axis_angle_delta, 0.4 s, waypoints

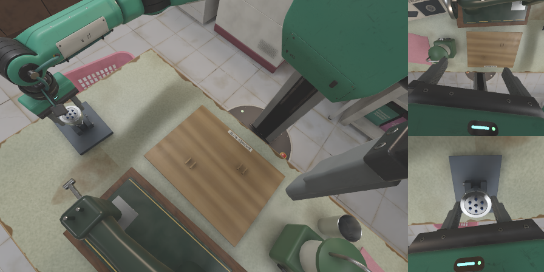R 779 -341 98, 0 -2 -100, 96 27 0, 58. L 609 186 508, 0 0 -100, 0 -100 0, 110. Camera 692 87 637, -33 -24 -91, -78 61 12

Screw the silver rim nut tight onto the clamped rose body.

right position: -0.1 0.1 0.0; rotation: 0.05 -0.02 -1.00 9.4; gripper: 4.8
left position: 0.0 0.0 0.0; rotation: 0.22 -0.98 0.04 0.1
